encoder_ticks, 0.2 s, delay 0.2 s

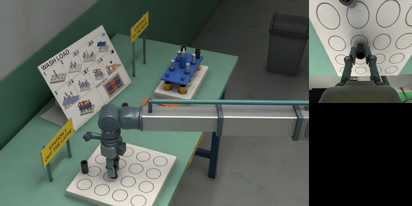R joints -15 90 219 219 0 -90 20, 917 238 35, 0 0 -100, -8 -100 0, 24. Torso joints 653. Base. Camera 464 1264 1138, 23 -77 -59, -96 -28 0
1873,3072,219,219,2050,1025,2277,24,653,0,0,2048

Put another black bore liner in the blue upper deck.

1874,3108,220,220,2050,990,2277,0,653,0,0,2048
